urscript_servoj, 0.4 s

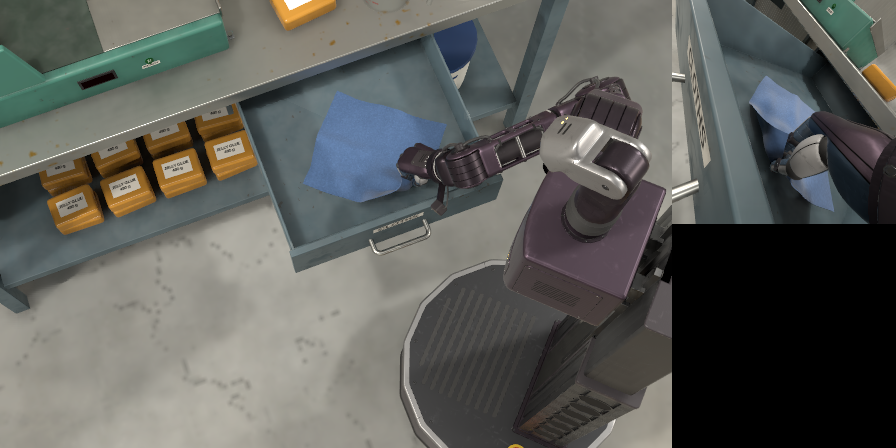R joints -5 38 -41 120 -9 -70 64, 343 -149 744, 0 0 -100, 99 -15 0, 0, tips 12 30 106, 18 41 105, 3 43 106, -10 39 103, -23 40 92. Torso joints 699. Camera 147 504 2571, 15 -27 -95, -91 -41 -3
servoj([-0.0915, 0.6596, -0.7235, 2.0904, -0.1618, -1.2303, 1.1164])
rq_move(255)
set_thumb([0.012, 0.030, 0.106])
set_index([0.018, 0.041, 0.105])
set_middle([0.003, 0.043, 0.106])
set_ring([-0.010, 0.039, 0.103])
set_little([-0.023, 0.040, 0.092])
set_torso([0.699])

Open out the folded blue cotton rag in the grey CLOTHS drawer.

servoj([-0.0941, 0.6743, -0.7331, 2.0919, -0.1513, -1.2058, 1.1003])
set_thumb([0.014, 0.047, 0.100])
set_index([0.017, 0.034, 0.102])
set_middle([0.004, 0.038, 0.104])
set_ring([-0.010, 0.038, 0.102])
